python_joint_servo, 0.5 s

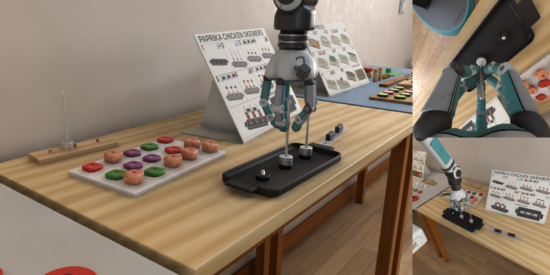R joints -1 25 125 0 29 13, 481 6 105, 0 0 -100, 97 -22 0, 24, tips 0 -20 147, 20 -6 147, 12 16 146, -12 16 147, -19 -6 147. Torso joints 780. Base. Camera 53 787 334, 61 -74 -29, -77 -64 0
arm.servo_j([-0.010, 0.440, 2.186, 0.005, 0.512, 0.230])
arm.gripper.move(0.024)
arm.move_thumb(0.000, -0.020, 0.147)
arm.move_index(0.020, -0.006, 0.147)
arm.move_middle(0.012, 0.016, 0.146)
arm.move_ring(-0.012, 0.016, 0.147)
arm.move_little(-0.019, -0.006, 0.147)
torso.move(0.780)
base.move(0.000, 0.000, 0.000)

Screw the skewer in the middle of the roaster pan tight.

arm.servo_j([-0.013, 0.437, 2.189, -0.001, 0.507, -0.826])
arm.move_little(-0.020, -0.007, 0.146)
